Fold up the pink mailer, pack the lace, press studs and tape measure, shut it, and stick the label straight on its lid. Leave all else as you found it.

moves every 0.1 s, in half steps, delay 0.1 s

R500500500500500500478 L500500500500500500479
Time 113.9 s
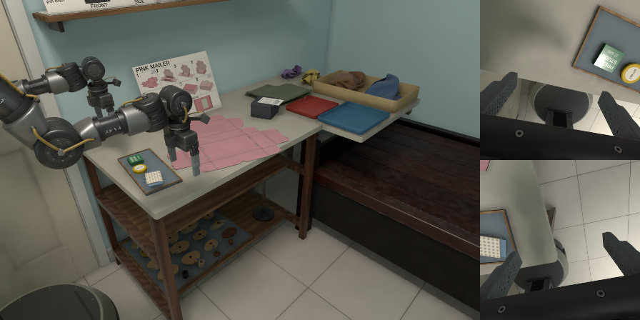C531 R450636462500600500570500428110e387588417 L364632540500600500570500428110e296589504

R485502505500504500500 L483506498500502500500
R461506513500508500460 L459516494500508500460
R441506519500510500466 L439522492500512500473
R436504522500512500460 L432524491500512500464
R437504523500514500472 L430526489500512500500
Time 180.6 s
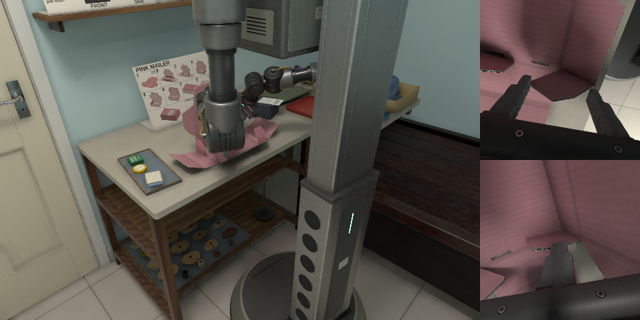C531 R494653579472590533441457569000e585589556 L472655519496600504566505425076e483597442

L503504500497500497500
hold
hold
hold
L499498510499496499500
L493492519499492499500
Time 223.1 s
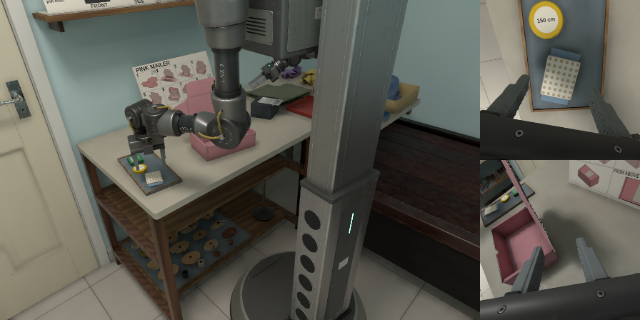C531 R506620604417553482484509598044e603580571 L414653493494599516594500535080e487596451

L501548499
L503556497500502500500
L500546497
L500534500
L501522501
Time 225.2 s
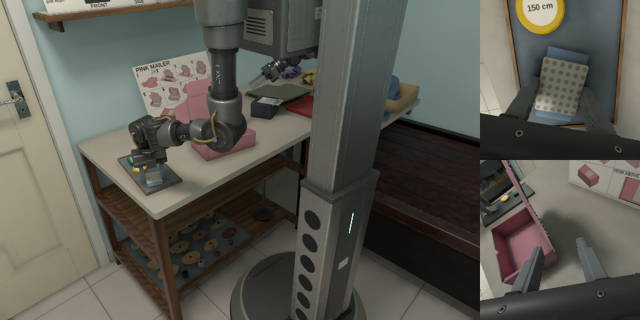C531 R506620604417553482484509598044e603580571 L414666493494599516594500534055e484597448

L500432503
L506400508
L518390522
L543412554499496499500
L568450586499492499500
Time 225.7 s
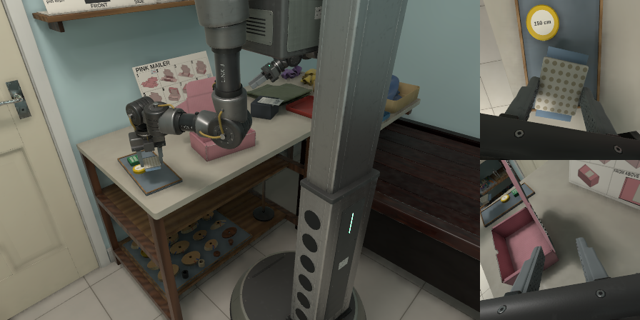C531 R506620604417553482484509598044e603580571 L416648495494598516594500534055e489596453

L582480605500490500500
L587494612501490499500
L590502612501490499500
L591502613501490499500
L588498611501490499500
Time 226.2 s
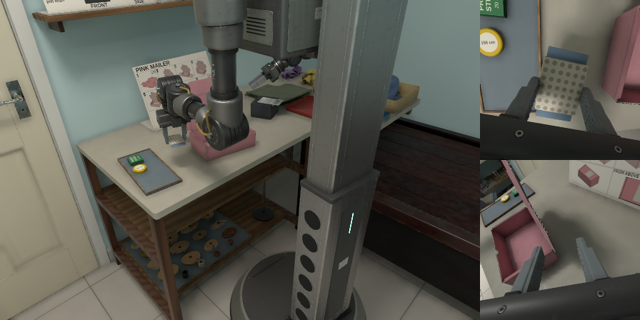C531 R506620604417553482484509598044e603580571 L436641521492599515591501542055e483597449

L588496608501490499500
L587508606501488499500
L581528598501488499500
L557566570
L532596539
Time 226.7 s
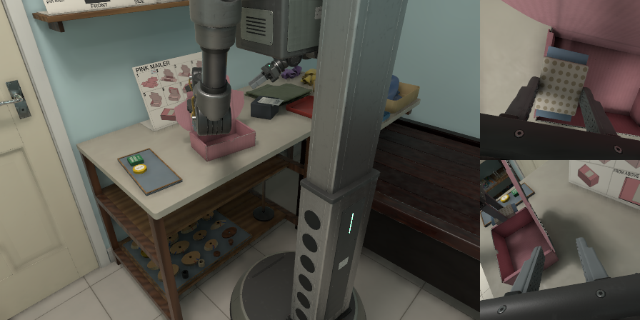C531 R506620604417553482484509598044e603580571 L460645550491599514586501552055e475593467

L513598515
L504582504
L500556500
L500534500
L501520499
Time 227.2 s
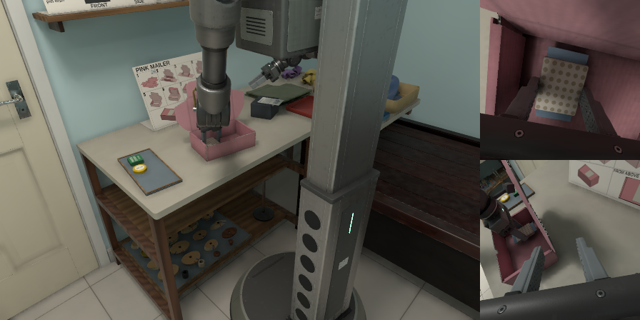C531 R506620604417553482484509598044e603580571 L462665554491599514586500552055e475592471

L501514499
L501508499
L500506497500500500514
hold
hold
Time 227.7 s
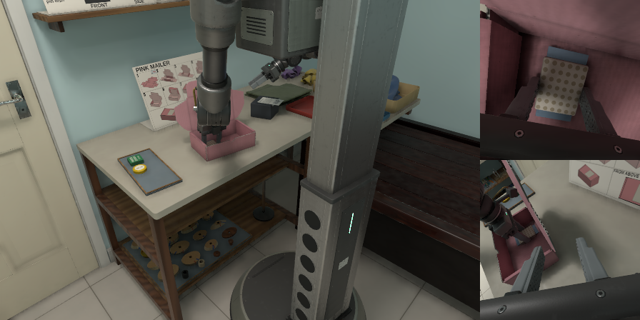C531 R506620604417553482484509598044e603580571 L462667554491598515586500552056e475591471

hold
hold
L500498500
hold
hold
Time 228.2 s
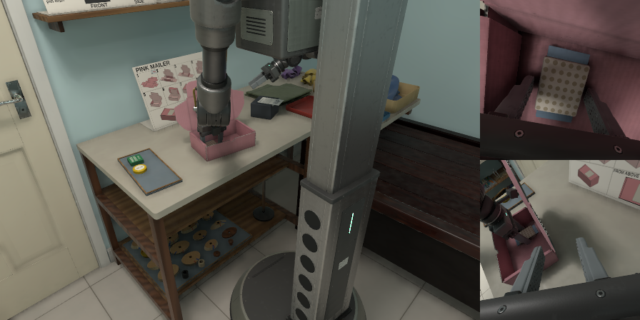C531 R506620604417553482484509598044e603580571 L462668553491598515586500552069e475591471

hold
L500468500
L500432497
L498400496
L490386490500498500504
L459402470
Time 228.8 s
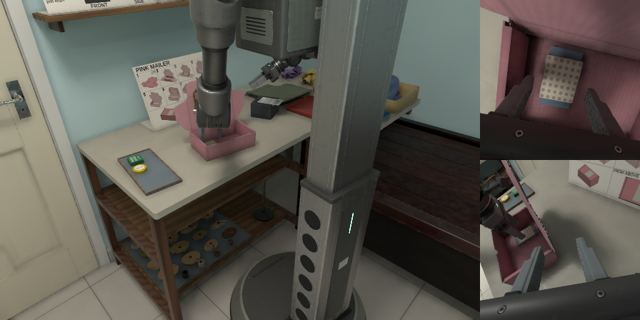C531 R506620604417553481484509598044e603580571 L462656553491598515586500552069e475592468

L429434447
L406464431
L397482422
L393490418
L393494418499498501500
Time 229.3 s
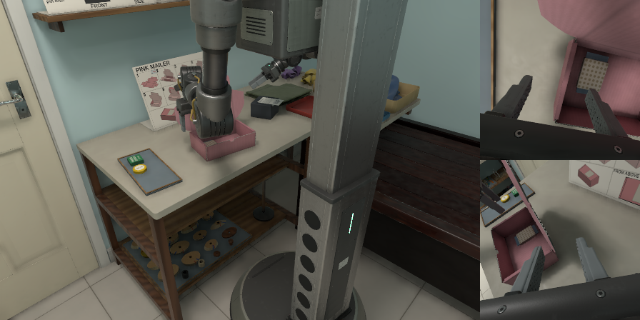C531 R506620604417553481484509598044e603580571 L444640540491598515585499552073e476595459

L390498421
L386502426499498501505
L378518449
L372534478499498501503
L377546511
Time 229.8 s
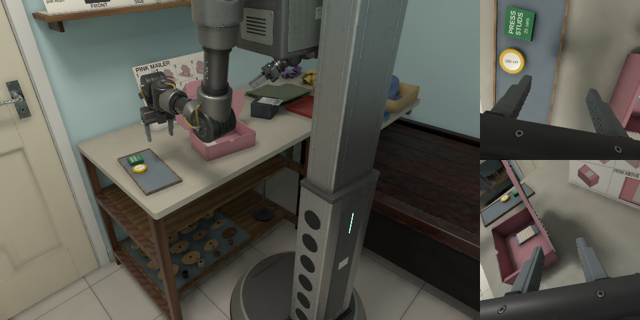C531 R506620604417553482484509598044e603580571 L412641521491598515585500553078e470594460

L388552529500498500500
L413544531
L436532522
L465516511
hold
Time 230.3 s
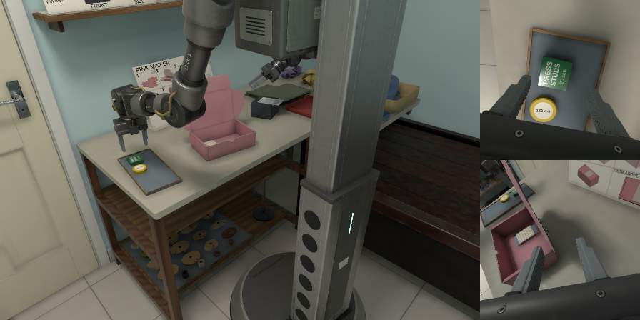C531 R506620604417553482484509598044e603580571 L390652526492599514584499554076e453587468

hold
hold
L499526501
L499550501
L499556499
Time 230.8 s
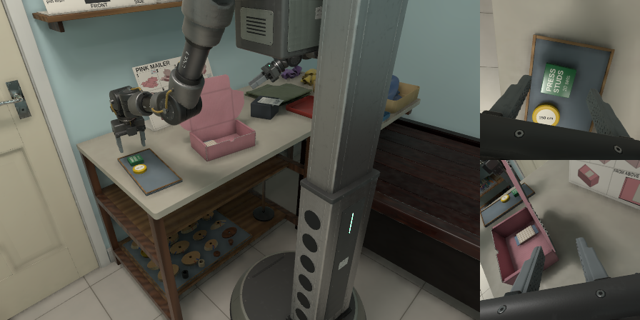C531 R506620604417553482484509598044e603580571 L388656527491599514584500554076e450586469

L500548500
L501536499
L501524499
hold
hold
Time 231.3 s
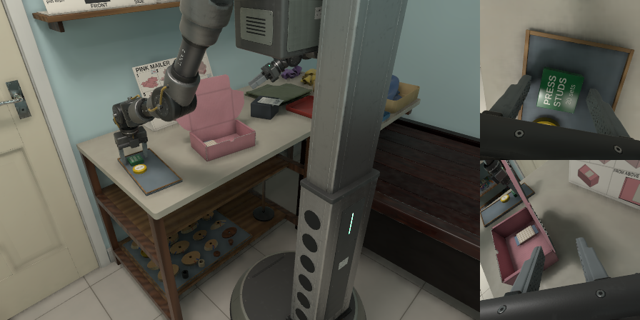C531 R506620604417553482484509598044e603580571 L388666527491599514584500554076e448584471

L500500500
L501500499499500501469
L500500500
L500500500500500500500
hold
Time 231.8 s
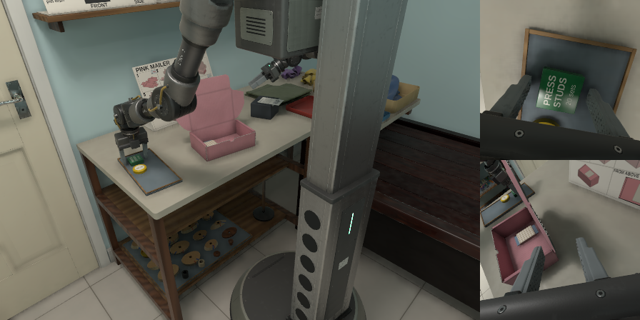C531 R506620604417553482484509598044e603580571 L388666527490599514584501554069e448584471

hold
hold
hold
L500502500500500500493
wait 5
Le493498493
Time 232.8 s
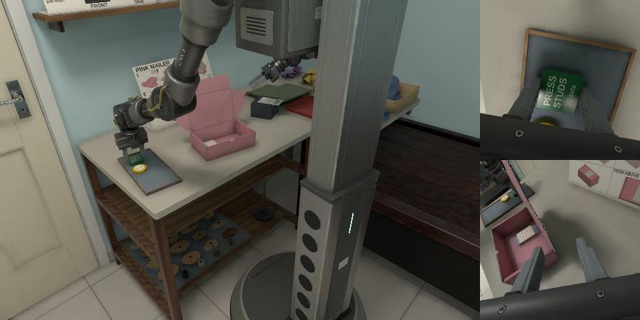C531 R506620604417553482484509598044e603580571 L388666527490599514584500554051e448584471

hold
Le486496489
L500484500
L500454500
L515422495
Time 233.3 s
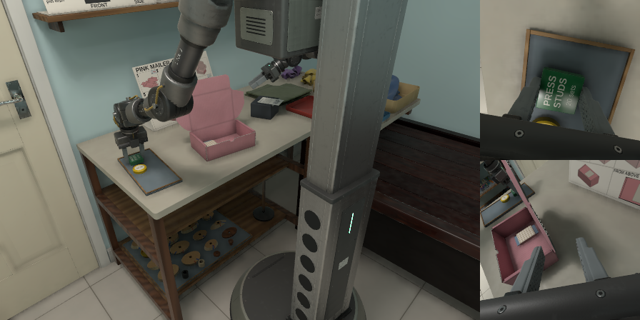C531 R506620604417553482484509598044e603580571 L388664527490599514584500554051e446584468

L543404486
L574406474
L601424463
L619448469
L631462495499502499500
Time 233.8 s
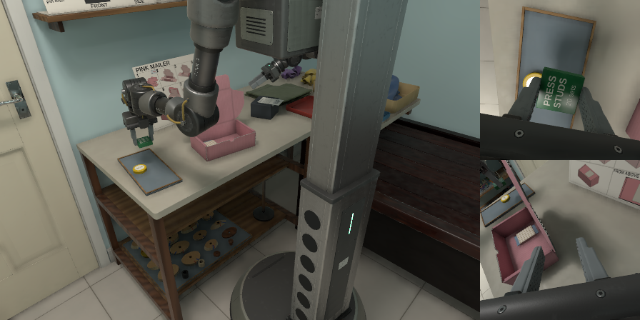C531 R506620604417553481484509598044e603580571 L405642521490598515584500554051e464592462

L635476526
L630492551
L626504564
L627508570
L627508573501502499500
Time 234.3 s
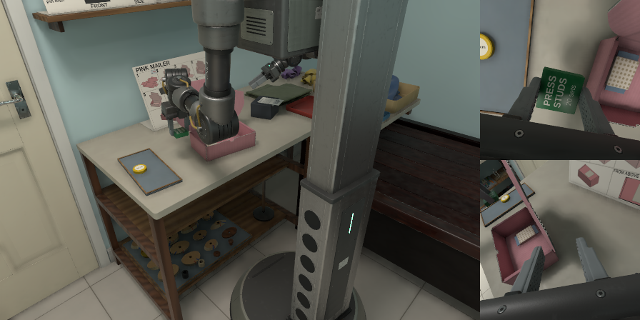C531 R506620604417553482484509598044e603580571 L439638531490599514584501554051e478596455

L622506571
L622506571
L620506569
L622510568501502499500
L621518564
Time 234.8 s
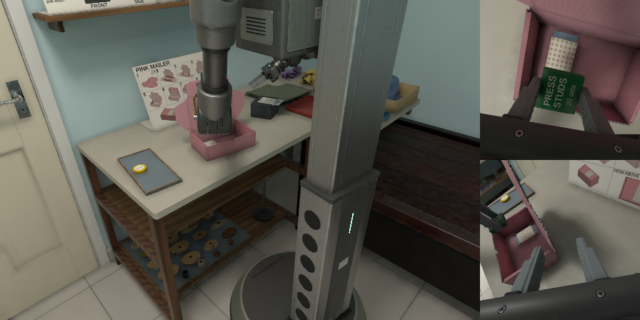C531 R506620604417553482484509598044e603580571 L471640549490598514585501553051e476594462

L599544552
L563584532
L530602515
L510594504
L500568500
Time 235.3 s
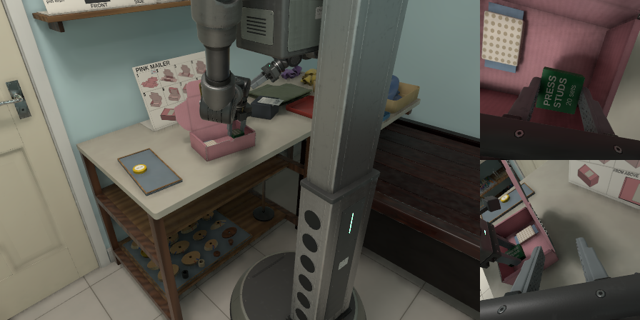C531 R506620604417553482484509598044e603580571 L489660558490599514585501553051e479590476

L499544499
L501528499e496496510
L503518500
L500510500
hold
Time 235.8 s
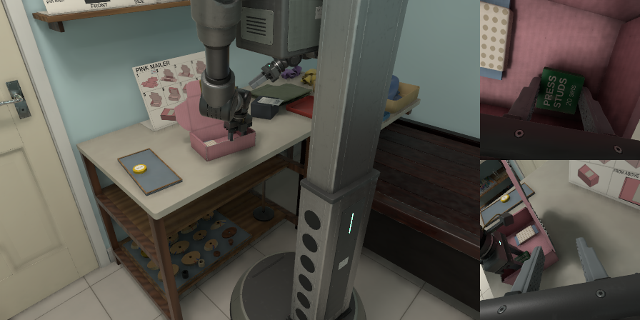C531 R506620604417553482484509598044e603580571 L489667558490598515585500552051e479589478

L500502500500500500515
L500502500500500500514
hold
hold
hold
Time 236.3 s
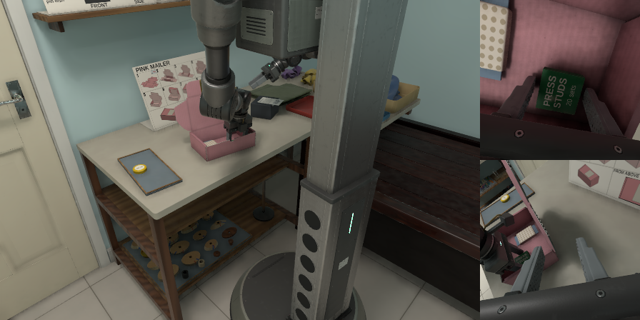C531 R506620604417553482484509598044e603580571 L489668558491598515585500552065e479589478

hold
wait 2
L500466500
L499430501
L494398500
L483386492500498500505
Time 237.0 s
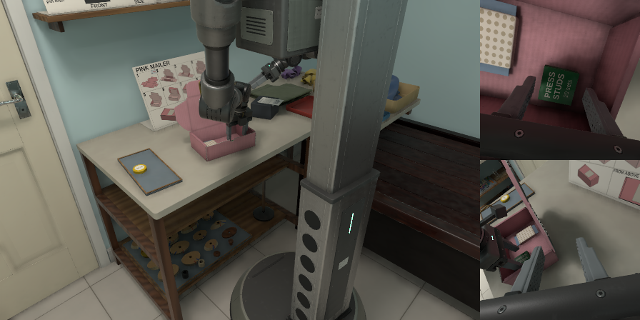C531 R506620604417553481484509598044e603580571 L489655559491598515585500552065e479590475

L453406475500482503500
L417440457500464506503
L392474442500454506500
L379490436502452507500
L373496430502452507500
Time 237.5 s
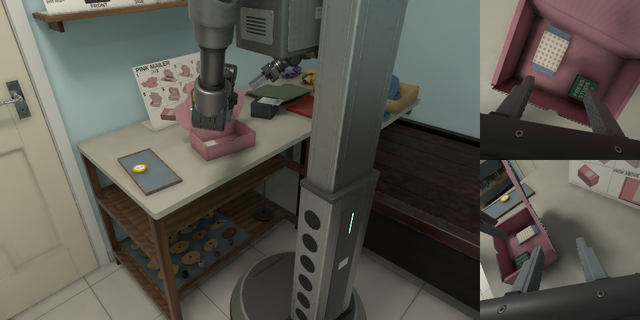C531 R506620604417553481484509598044e603580571 L471640549484598513569502572068e473593466

L375494429503452508503
L378494429503452508500
L379496430500452508504
L379500430500452508500
L378500432503452508500
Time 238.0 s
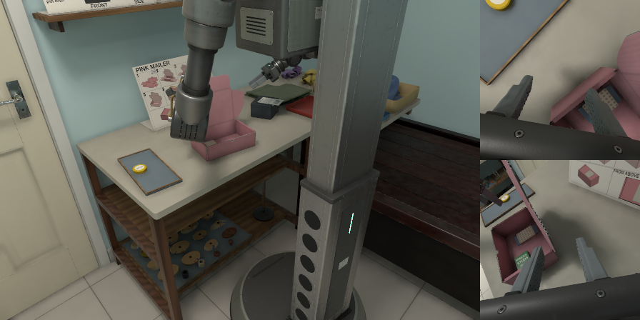C531 R506620604417553482484509598044e603580571 L438639531474596505532503595072e460593452

L378508432503452508500
L379518436503450508503
L389536443502452507500
L405550452502456507500
L424552464502464507500
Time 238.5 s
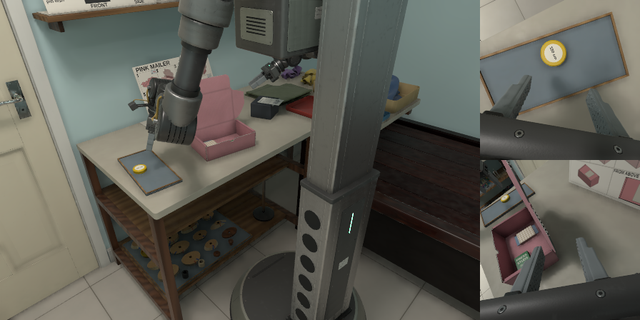C531 R506620604417553482484509598044e603580571 L408645514468594495489502599075e452591444

L443542476502472507500
L470524488500484503500
L491510495500494500504
hold
hold
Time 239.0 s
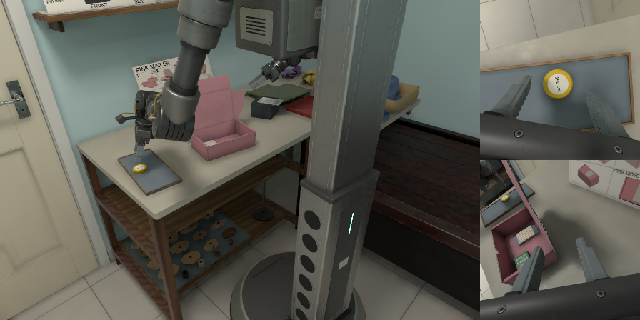C531 R506620604417553482484509598044e603580571 L397652510467594489471500596078e450590447

L501498501500502503497
hold
L500500500500500500500
hold
hold
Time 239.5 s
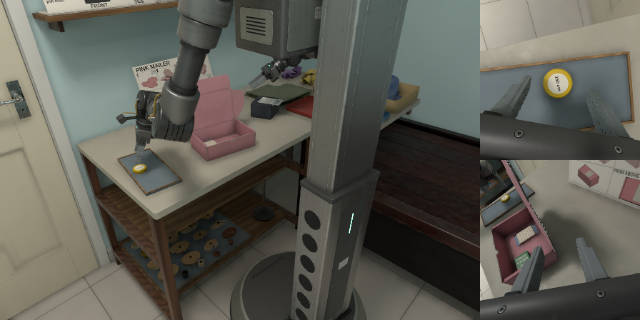C531 R506620604417553482484509598044e603580571 L398652510466593490471500596076e450590447

L499524501
L497548500
L497558500e505500515
L497550500
L499538499
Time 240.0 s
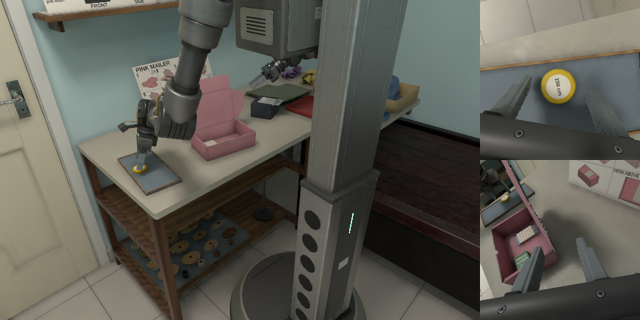C531 R506620604417553482484509598044e603580571 L397661510466593489471500596076e451590449

L501526499
hold
L500502500
hold
L500500500500500500469
hold
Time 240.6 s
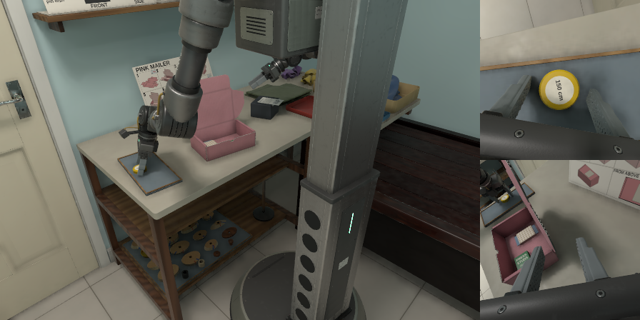C531 R506620604417553482484509598044e603580571 L397666510466593490471500596076e452590451

L500500500
hold
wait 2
L500500500500500500493
L499500501500500500504
hold
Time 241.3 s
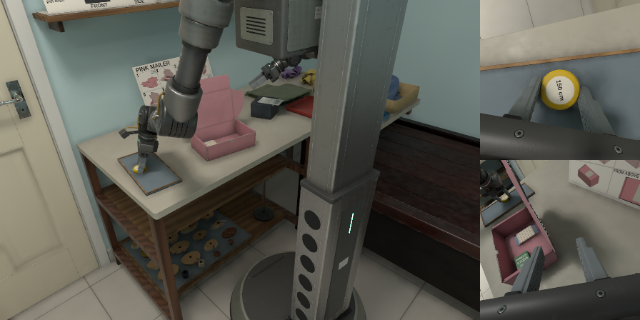C531 R506620604417553482484509598044e603580571 L397666510466593489471500596050e452590452

hold
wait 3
L501470499
L503436500500502500500
L519410507500508500500
L542402517500516500500
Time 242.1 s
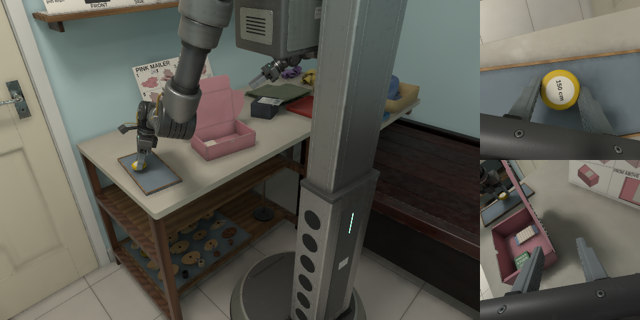C531 R506620604417553481484509598044e603580571 L397660510466593490472500596050e451590449

L573410530500526500500
L599428544499536499500
L609458562499544499500
L610482579499550499500
L605498587499550499500
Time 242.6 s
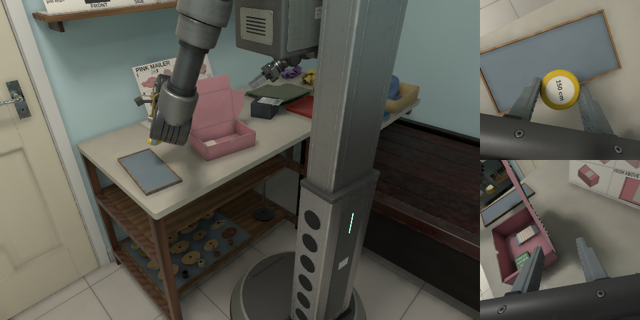C531 R506620604417553482484509598044e603580571 L417640520464593500498500600050e450590444

L606502592500550500500
L605500590501550499500
L609498589501550499500
L609500586501550499500
L606502586500550500500
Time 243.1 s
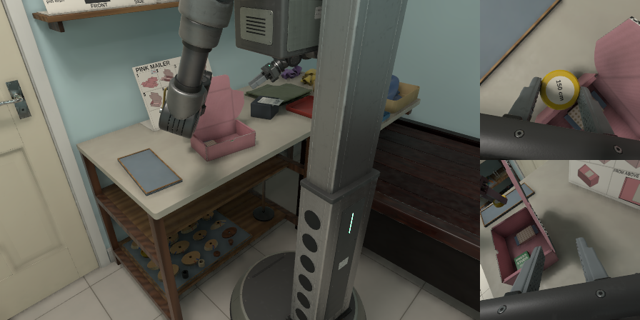C531 R506620604417553482484509598044e603580571 L444639543467593515542500591050e455590457

L606504586500550500500
L606506589501550499500
L602516585501550499500
L590534574500546497500e539484564
L561568549501530499500e527484550
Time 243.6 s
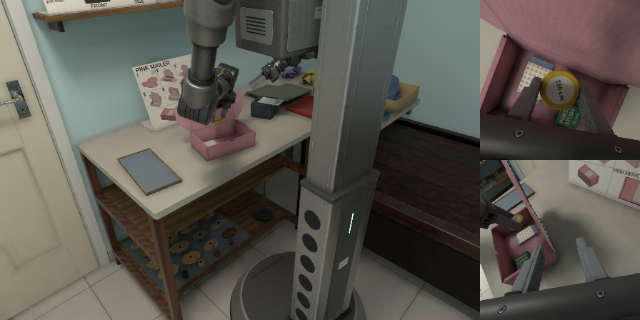C531 R506620604417553482484509598044e603580571 L472642565477593528578501563050e465588475

L532598524e522488538
L509596505
L499576499
R500498500 L496550496
L497532497500500500500
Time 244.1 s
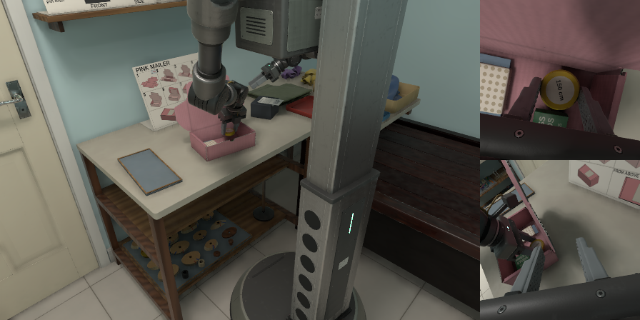C531 R506620604417553482484509598044e603580571 L480664572481593531585500552050e472585485

L499518499
L500514500
hold
L499502499500500500515
hold
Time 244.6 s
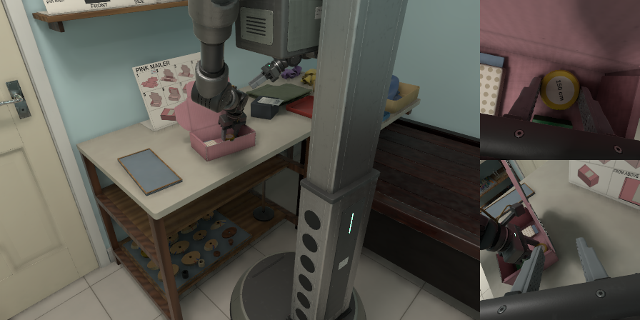C531 R506620604417553482484509598044e603580571 L480667572481593531585500552050e473584487

hold
hold
hold
hold
L500466500
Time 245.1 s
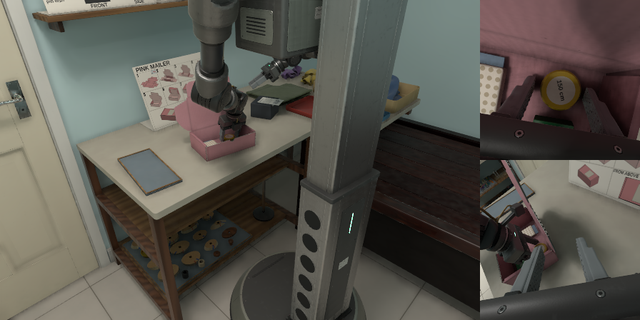C531 R506620604417553482484509598044e603580571 L480668572481593531586500552065e473584486

L497430497
L490404490500502500503
L478400479503508500488
L456422459510524501500
L436454437516542501476e440524389
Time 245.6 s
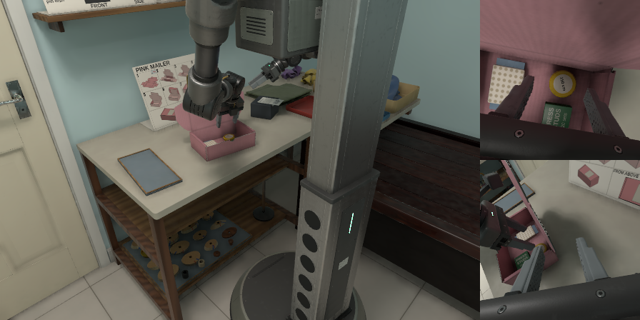C531 R506620604417553481484509598044e603580571 L477648569483593533588499548068e467587478

L421476423520552502500
L417484419521554501483
L416488421521552501500e430492393
L411488425521552501505e412474404
L403484434521552501500
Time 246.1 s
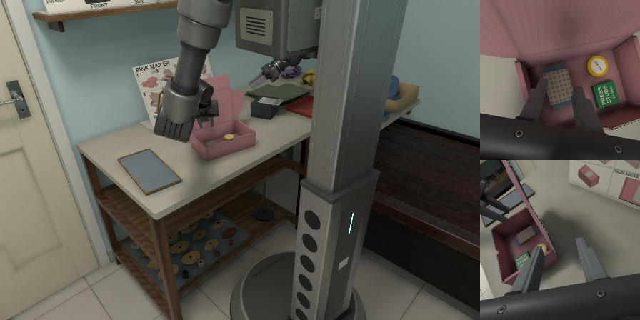C531 R506619604417553482484509598044e603580571 L457642550501585553600496504034e452590449

R499502499 L398480445525552499510
R490506493 L397472466528554496500
R483512486 L402464487528554493500
R478516482 L420448524529546484500
R483516484 L444440551526536472500
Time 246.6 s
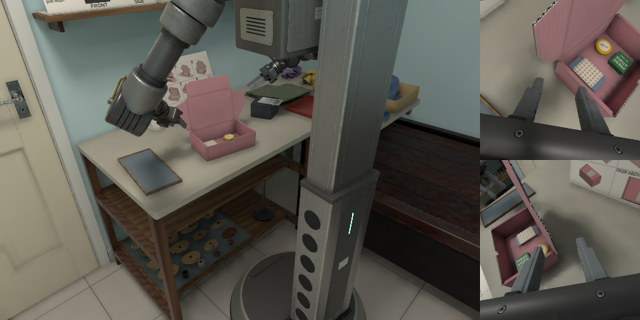C531 R503621602417553481484509598044e602581571 L432635541531570564591498458044e428577437

R490510490 L464442559522528474500
R497504497 L479454549515520481500
L491474527507510490500
hold
hold
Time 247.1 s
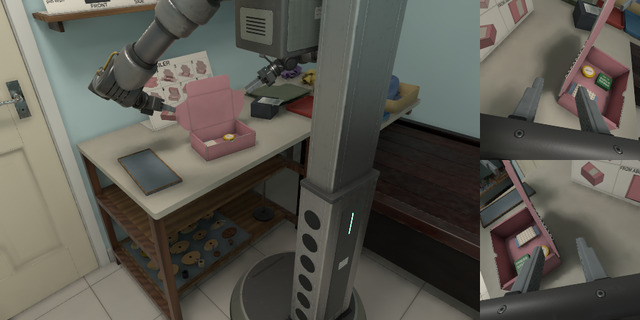C531 R501623601417553481484509598044e600582569 L424624552554553565580491441044e417566457

hold
R488508492 L512508508500500500500
R475518482 L526514519
R470522477 L533520520
R471520478 L530518517
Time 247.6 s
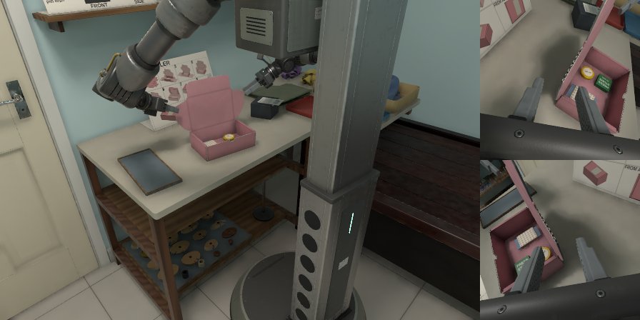C531 R498625598417553481484509598044e598583568 L428625554554553565580490441044e419567459

R477516481 L526516513
R484512485501500499496 L520512511500500500496
R490508488500502494500 L514508505496498504500
R497502489501506490478 L513504498490494507478
R501500487504508481500e497508483 L513500493485492510500
